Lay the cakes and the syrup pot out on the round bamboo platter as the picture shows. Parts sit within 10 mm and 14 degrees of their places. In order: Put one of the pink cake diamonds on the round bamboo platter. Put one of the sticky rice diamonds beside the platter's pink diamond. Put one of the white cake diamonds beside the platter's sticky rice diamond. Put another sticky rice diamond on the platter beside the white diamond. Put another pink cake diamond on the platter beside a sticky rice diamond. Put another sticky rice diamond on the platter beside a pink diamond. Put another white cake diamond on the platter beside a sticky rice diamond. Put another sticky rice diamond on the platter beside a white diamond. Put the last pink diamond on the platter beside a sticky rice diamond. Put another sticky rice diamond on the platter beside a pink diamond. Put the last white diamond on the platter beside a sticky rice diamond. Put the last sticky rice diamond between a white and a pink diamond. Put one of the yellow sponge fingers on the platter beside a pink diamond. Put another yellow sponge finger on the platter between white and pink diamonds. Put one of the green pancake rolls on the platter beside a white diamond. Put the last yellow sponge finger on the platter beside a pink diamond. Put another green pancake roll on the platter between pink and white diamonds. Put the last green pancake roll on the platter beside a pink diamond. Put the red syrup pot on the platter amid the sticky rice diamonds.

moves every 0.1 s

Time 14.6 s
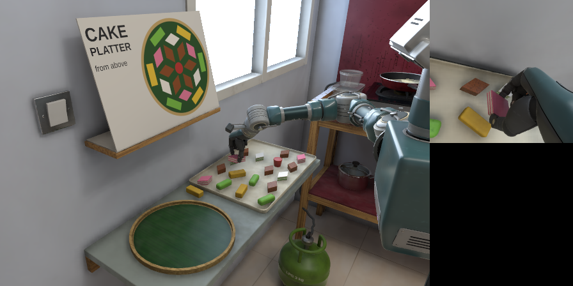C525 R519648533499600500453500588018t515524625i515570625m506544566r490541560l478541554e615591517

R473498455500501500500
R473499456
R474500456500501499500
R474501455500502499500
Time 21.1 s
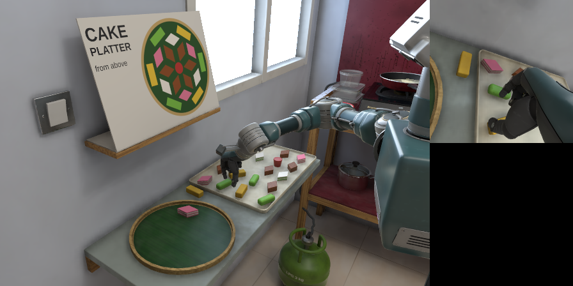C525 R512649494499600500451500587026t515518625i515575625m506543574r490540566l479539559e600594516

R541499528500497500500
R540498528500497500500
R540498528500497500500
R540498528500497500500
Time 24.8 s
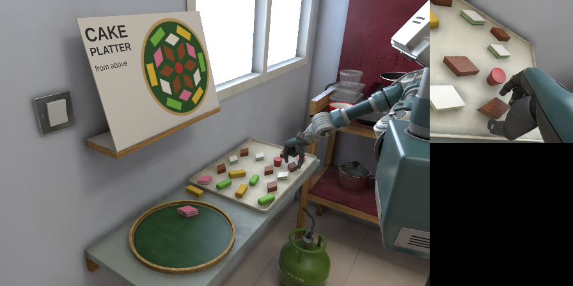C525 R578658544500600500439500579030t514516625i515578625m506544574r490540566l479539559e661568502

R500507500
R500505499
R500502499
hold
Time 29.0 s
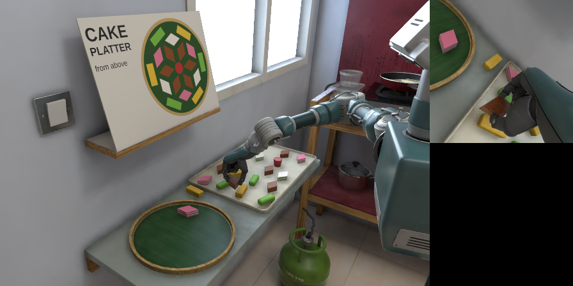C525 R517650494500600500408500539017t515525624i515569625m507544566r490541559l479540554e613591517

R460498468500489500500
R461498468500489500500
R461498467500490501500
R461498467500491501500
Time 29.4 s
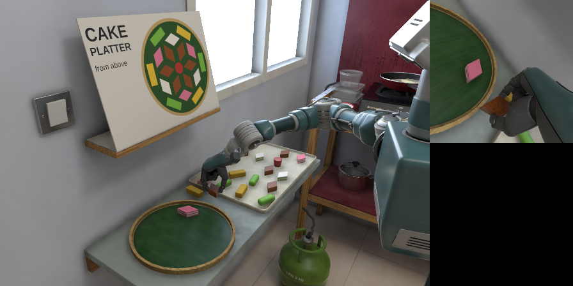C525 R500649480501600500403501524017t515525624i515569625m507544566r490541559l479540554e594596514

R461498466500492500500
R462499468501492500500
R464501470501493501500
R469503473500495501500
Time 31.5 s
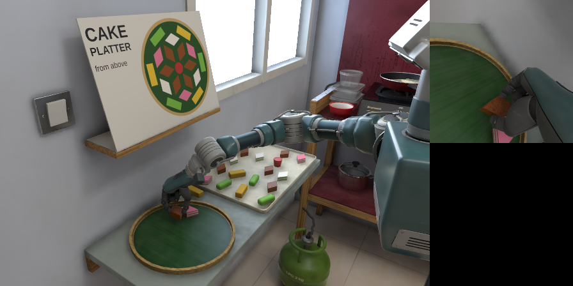C525 R471655456500600500400500508017t514525624i515569626m506544566r490542559l479540554e566602500

R500504499
R500506499
R501508499500501500500
R502510499
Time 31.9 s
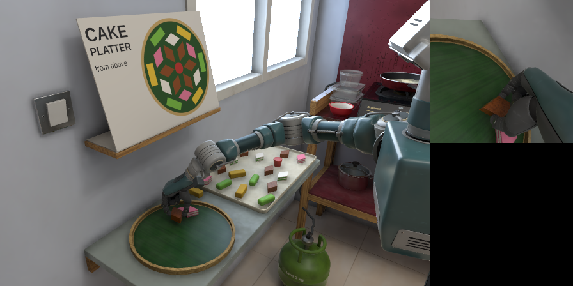C525 R471657456500600500400500508017t514525624i515569626m506544566r490542559l479540554e566603500

R501509499t502507499
R500507499
R500504499
R501502499
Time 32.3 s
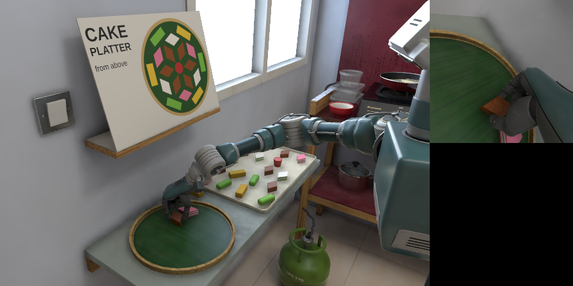C525 R471661456500600500400500509017t515525624i515569626m506544566r490542559l479540554e566604499

hold
hold
hold
Rt500503499i501497499
Rt500499500i500499500
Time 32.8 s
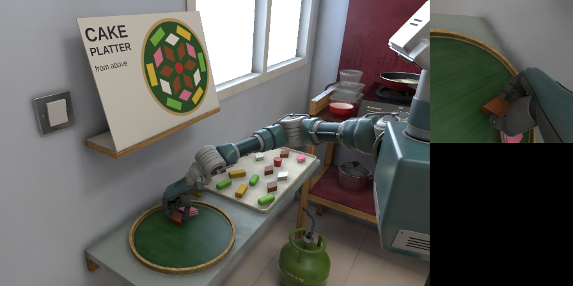C525 R471661456500600500400500509017t515525624i515569626m506544566r490542559l479540554e566605499

Ri500501500
Rt500499500i500502500
Rt500498500i500502500
Rt500497500i500503500
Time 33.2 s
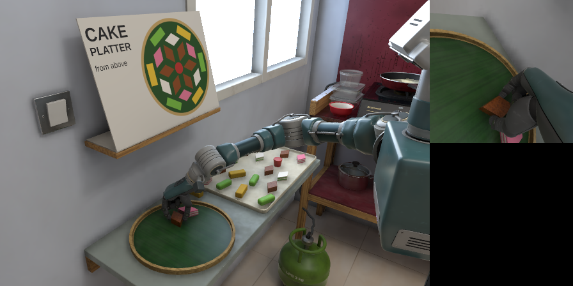C525 R471661456500600500400500509020t515523624i515571626m506544566r490542559l479540554e566605499

Rt500496500i500504500m500500503r500500502l500500502
Rm500500505r500499505l500500503
Rm500500506l500500503
Rm500500505r500498503
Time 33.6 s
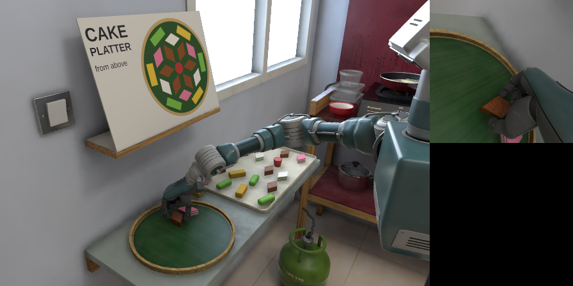C525 R471661456500600500400500509025t514519624i515575626m506543572r490541563l478540557e566605499

Rr500500502l500500502
Rr500500502
Ri500499500
Rr500500501l500499501
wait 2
R502499499l501499501
hold
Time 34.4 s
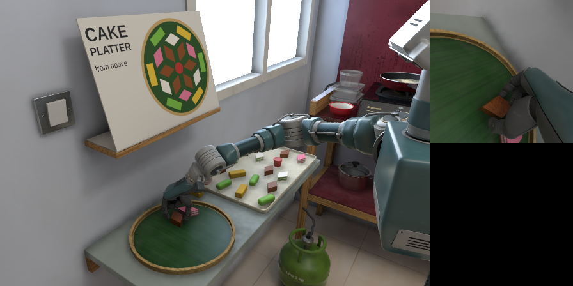C525 R471661456500600500400500509025t514519624i515575626m506543574r490540566l478539559e566604499

R502499499
R501497499
R501494499
R501490499
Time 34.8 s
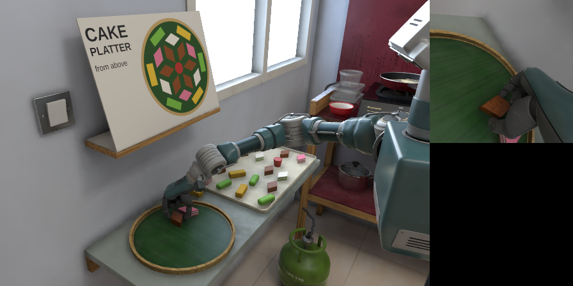C525 R472660456500600500400500509025t514519624i515575626m506543574r490540566l479539560e566604500

R501485499
R502482501
R505482505
R510486512499501500500
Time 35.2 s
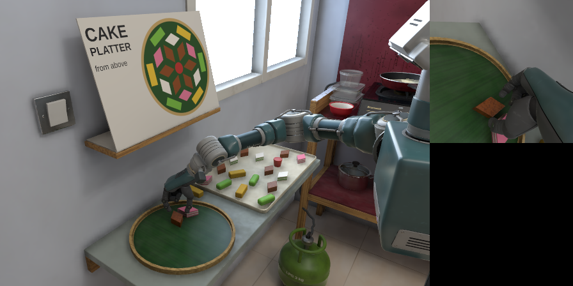C525 R472654457500600500400500509025t514519624i515575626m506543574r490540566l479539560e567601501

R515489519499503500500
R519492526500505500500
R523494533500507500500
R527497538500509500500
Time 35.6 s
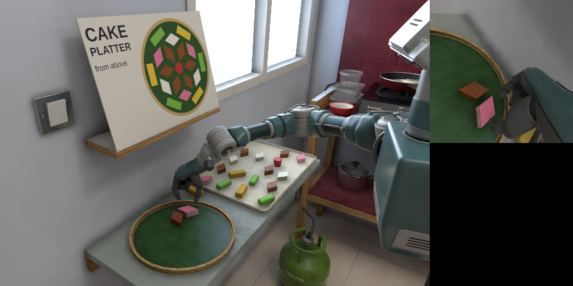C525 R480650469500600500401500516025t514519624i515575626m506543574r490540566l479539560e577598508

R530498540500510500500
R530498542500512499500
R529497543500513499500
R530498542501514500500
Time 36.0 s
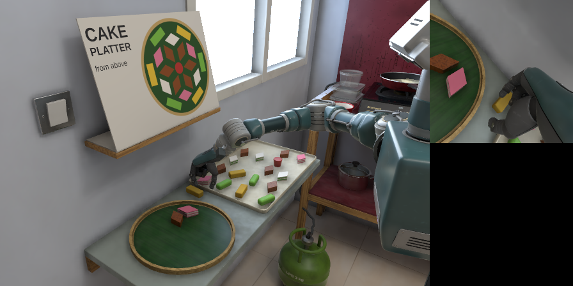C525 R492649488500600499405500533025t514519624i515575626m506543574r490540566l479539560e592596514

R532500541501514500500
R532501539500514500500
R530501539500515500500
R530501540500516499500
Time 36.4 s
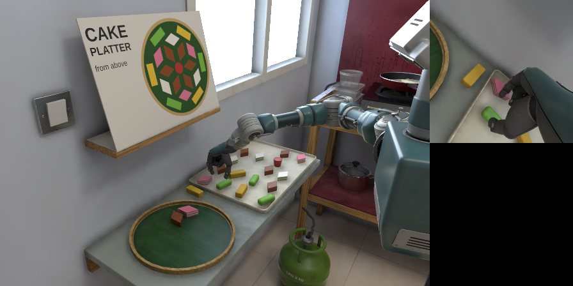C525 R505649506499600499415500552025t514519624i515575626m506543574r490540566l479539560e607593517

R531500541500516499500
R530499541500515500500
R530499541501515500500e524489500
R530500541501514500500
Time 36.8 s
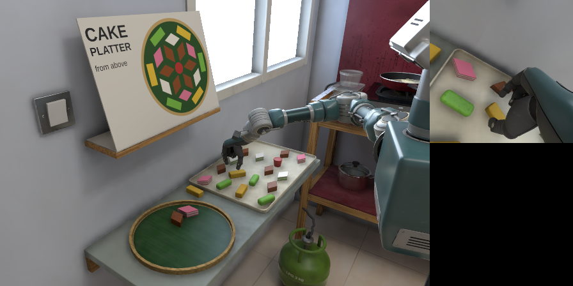C525 R518649525500600499429500571025t514519624i515575626m506543574r490540566l479539560e618589517

R529500541500514500500
R530500541500513500500
R532497540500512500500
R533497539500511500500
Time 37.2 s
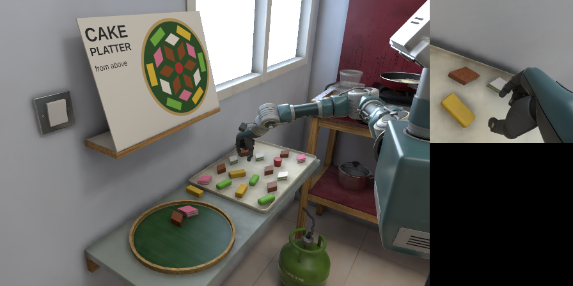C525 R530649543499600499444500583025t514519624i515575626m506543574r490540566l479539560e627586517

R531499537501510500500
R528501534501508500500
R524502531500506499500
R520503526500504500500
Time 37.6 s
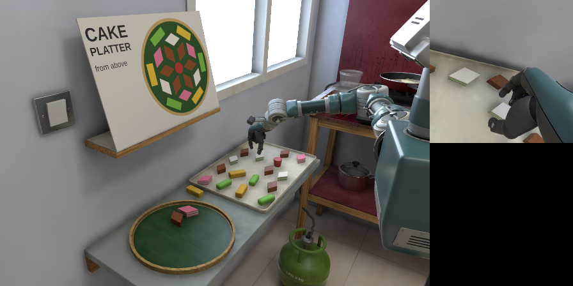C525 R541650558500600499454500589025t514519624i515575626m506543574r490540566l479539560e633583516

R516505519
R512506512
R506506505
R501504501
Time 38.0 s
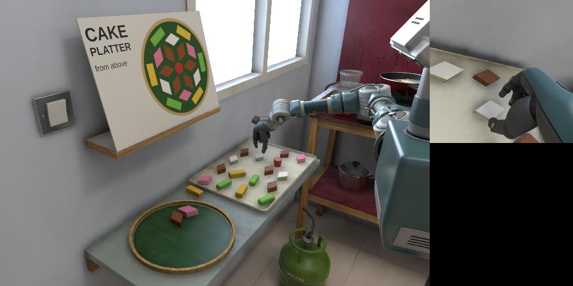C525 R547653566499600499456501590025t514519624i515575626m506543574r490540566l479539560e634583515

hold
hold
R501499498
hold
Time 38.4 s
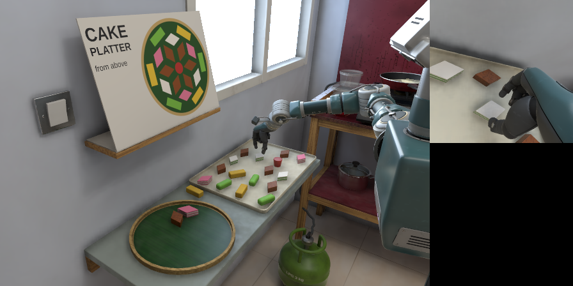C525 R546653566499600499456500590025t514519624i515575626m506543574r490540566l479539560e634583515

R501500499t501497500i500504500
R500501499
R500504499t500497500
R500506498501501499500
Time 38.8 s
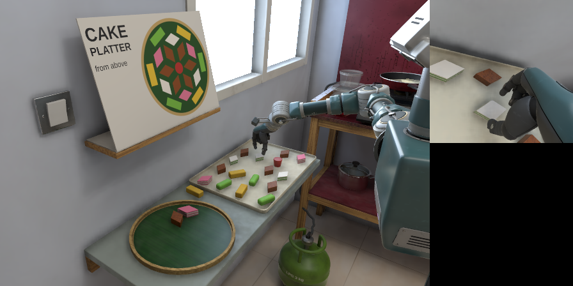C525 R546654566499600499456500590030t515516624i515578626m506543574r490540566l479539560e634583516

R501508498
R502510498
R502511499
R501509499
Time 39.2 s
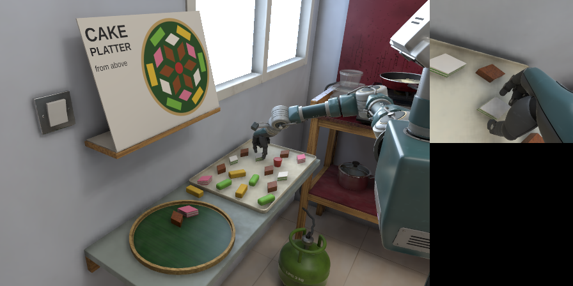C525 R547659566500600500457500590031t515515625i515578626m506543574r490540566l479539560e633584516

R500507499
R500504498
R500502498
hold
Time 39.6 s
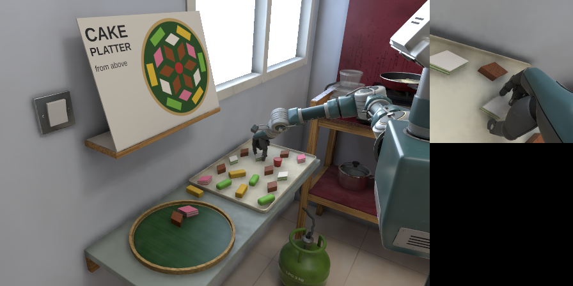C525 R547661566500600500457500590031t515515625i515578626m506543574r490540566l479539560e632585516

R500499499
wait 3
Rt500504500i500496500
Rt500506500i500494500
Rt500506500i500494500
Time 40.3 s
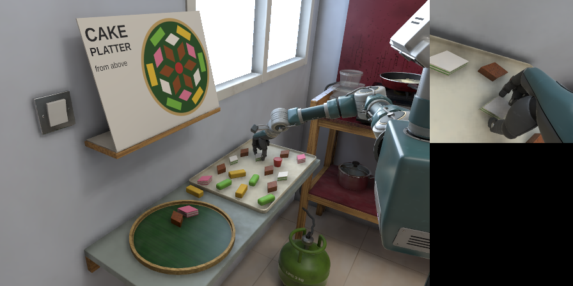C525 R547661566500600500457500590026t515518625i515575626m506543574r490540566l479539560e632585516

Rt500505500i500494500
Rt500504500i500494500
Rt500504500i500493500
Rt500501499i500497499
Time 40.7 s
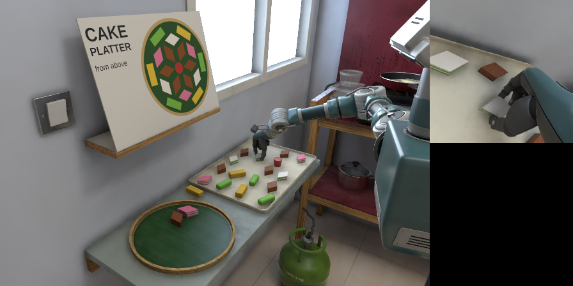C525 R547661566500600500457500590019t515523625i515569626m507543574r490540566l479539560e632585516

Rt501506498i501494498m500500499r500500499l500501498
Ri501494498m500500497r500500497l500500497
Rt500507499
Rm500500497r500500497l500500497
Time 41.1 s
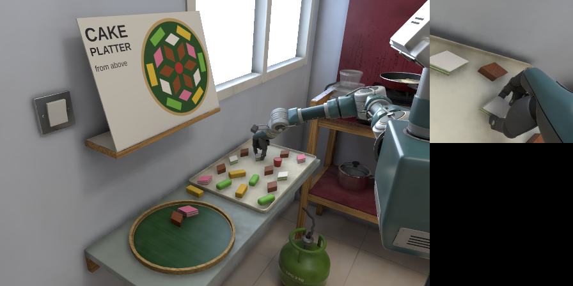C525 R547661566500600500457500590018t515523624i515569625m507544571r490540563l479539557e632585516

Rm500500497r500500497
R501496499m500500497l501501498
R501492499
R501485498t501506499m500501498r500501498l500501499
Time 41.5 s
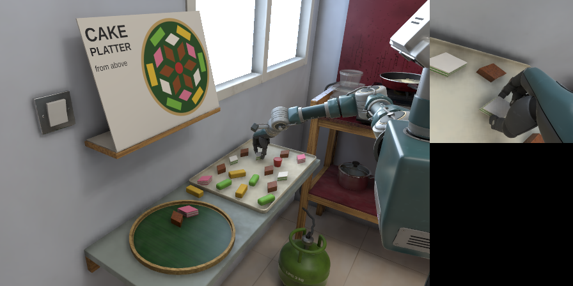C525 R547660566500600500457500590018t515523624i515569625m507544568r490540561l479540555e632585516

R499481497
R497480495
R494482492500501500500
R489486485
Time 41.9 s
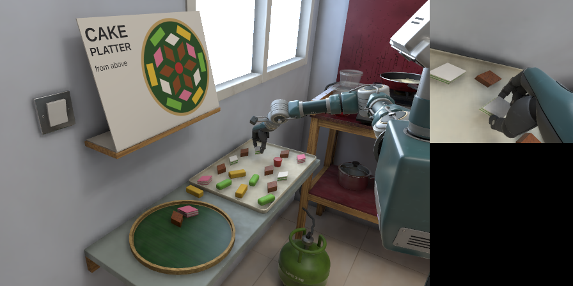C525 R545651563500600500458500591019t515523624i515569625m507545567r490541559l478540554e633583516

R484491477
R478493472
R474495469
R470497464
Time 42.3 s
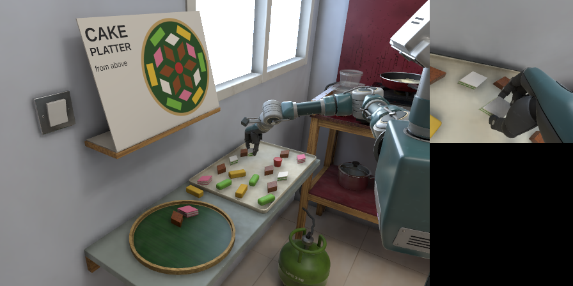C525 R535649551500600500458500591019t515523624i515569625m507545567r490541559l478540554e629585516

R467499461e474507504
R465500460
R465499460
R466499458
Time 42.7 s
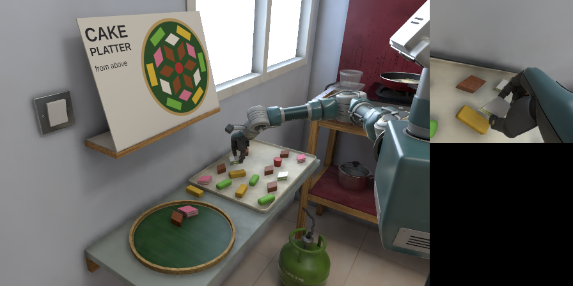C525 R522649536500600500458500591019t515523624i515569625m507545567r490541559l478540554e616589517

R467498458500499500500
R467500459
R466501461
R466500462
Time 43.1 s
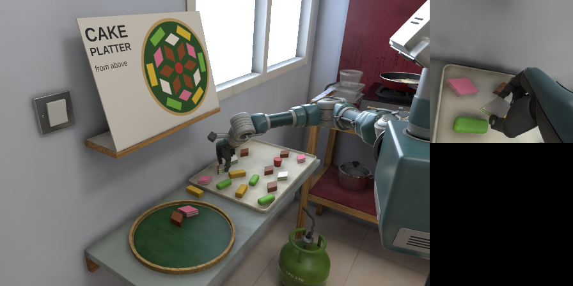C525 R506649517500600500457500590019t515523624i515569625m507545567r490541559l478540554e600594516

R467498462
R468498461
R468498460
R468499460
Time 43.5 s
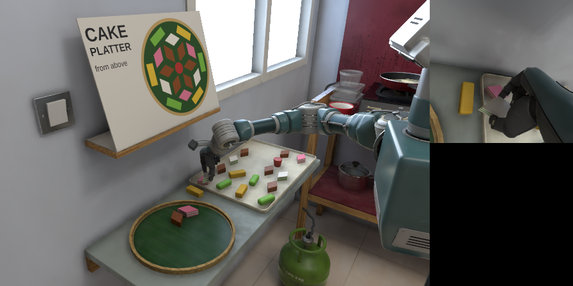C525 R492649500500600500457500590019t515523624i515569625m507545567r490541559l478540554e583598510

R467500460
R466501460
R466500460
R468499461
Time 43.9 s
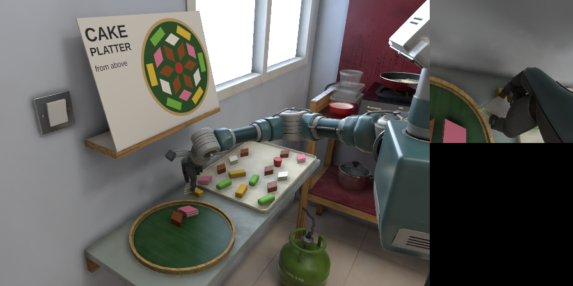C525 R479649485501600500457500590018t515523624i515569625m507545567r490541559l478540554e565600500

R468498461
R468499461501500501500
R468501462
R472502467
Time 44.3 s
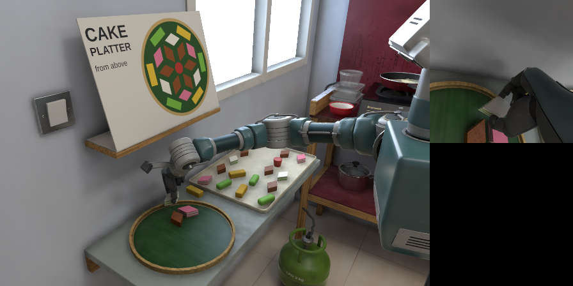C525 R463650467500600501457499590018t515523624i515569625m507545567r490541559l478540554e550600486

R477503472
R484506478
R489508483
R494508491
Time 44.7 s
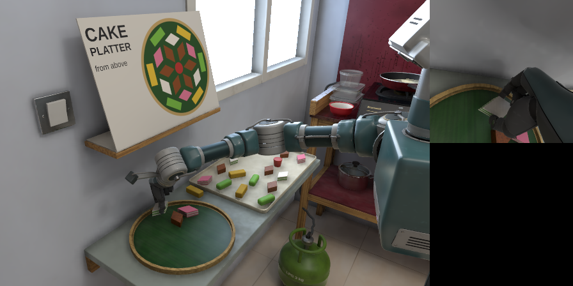C525 R457652459500600501457499590018t515523624i515569625m507545567r490541559l478540554e543600475

R498506496
hold
hold
hold
R502500498
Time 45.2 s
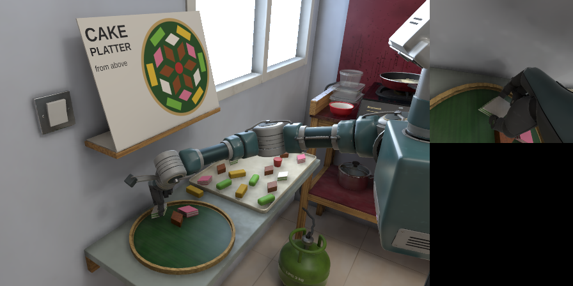C525 R456654458500600501457499590018t515523624i515569625m507545567r490541559l478540554e542601474

R503501497
R503503495
R502505495499499500500
R501508496
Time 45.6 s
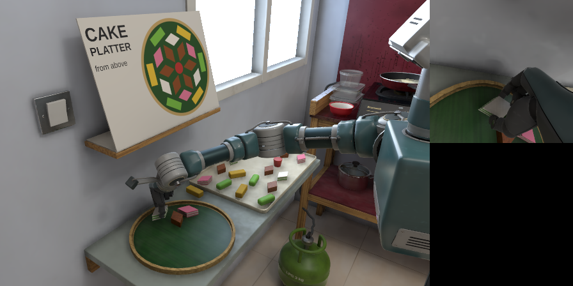C525 R457655457500600500457500590018t515523624i515569625m507545567r490541559l478540554e543602474

R501510498
R501510498
R502509499
R501506499
